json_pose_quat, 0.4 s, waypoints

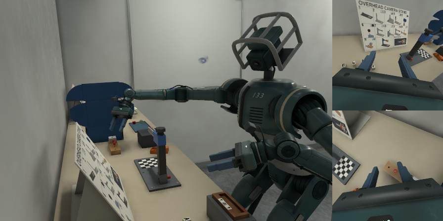R 632 -430 129, 47 45 -76, 70 -72 1, 53. L 442 286 194, 81 -50 -30, -53 -85 0, 65. Base. Camera 802 963 526, -30 -93 -22, -95 31 -3
{"right": {"position": [0.632, -0.430, 0.129], "rotation": [0.127, -0.870, -0.353, -0.319], "gripper": 0.053}, "left": {"position": [0.442, 0.286, 0.194], "rotation": [0.161, 0.776, -0.224, 0.568], "gripper": 0.065}, "base": [0.000, 0.000, 0.000]}

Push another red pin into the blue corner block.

{"right": {"position": [0.636, -0.449, 0.099], "rotation": [0.113, -0.881, -0.326, -0.325], "gripper": 0.034}}
